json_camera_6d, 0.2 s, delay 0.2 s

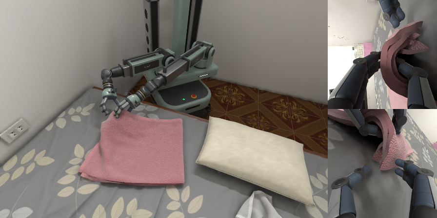R -301 21 958, 23 95 -22, -65 -2 -76, 56, tips 0 -37 145, 12 36 147, -12 36 146. L -250 31 874, -71 65 -27, 18 54 82, 5, tips 0 24 145, 12 1 146, -12 2 145. Camera 775, 1 -69 -73
{"right": {"position": [-0.301, 0.021, 0.958], "rotation": [0.725, -0.322, -0.609, -0.648, -0.019, -0.761], "gripper": 0.056, "thumb": [0.000, -0.037, 0.145], "index": [0.012, 0.036, 0.147], "middle": [-0.012, 0.036, 0.146]}, "left": {"position": [-0.250, 0.031, 0.874], "rotation": [-0.678, -0.538, 0.502, 0.178, 0.542, 0.821], "gripper": 0.005, "thumb": [0.000, 0.024, 0.145], "index": [0.012, 0.001, 0.146], "middle": [-0.012, 0.002, 0.145]}}

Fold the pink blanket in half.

{"right": {"position": [-0.304, 0.048, 0.934], "rotation": [0.723, -0.318, -0.614, -0.653, -0.023, -0.757], "gripper": 0.056, "thumb": [0.000, -0.037, 0.146], "index": [0.012, 0.035, 0.147], "middle": [-0.012, 0.036, 0.147]}, "left": {"position": [-0.250, 0.031, 0.874], "rotation": [-0.678, -0.538, 0.501, 0.178, 0.542, 0.821], "gripper": 0.000, "thumb": [0.000, -0.004, 0.132], "index": [0.012, 0.021, 0.134], "middle": [-0.012, 0.021, 0.134]}}
